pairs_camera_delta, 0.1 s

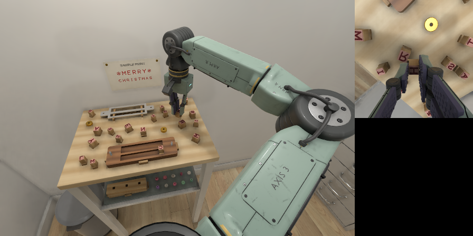R 5 -34 613, 1 73 69, -87 -34 36, 15. Base. Camera 474, 0 -73 -68

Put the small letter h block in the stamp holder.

position x=-14 y=+19 z=-21 rotation rx=-0.4 ry=+6.2 rz=+6.2 grip=-4 | base forward=+0 left=+0 turn_left=+0.0
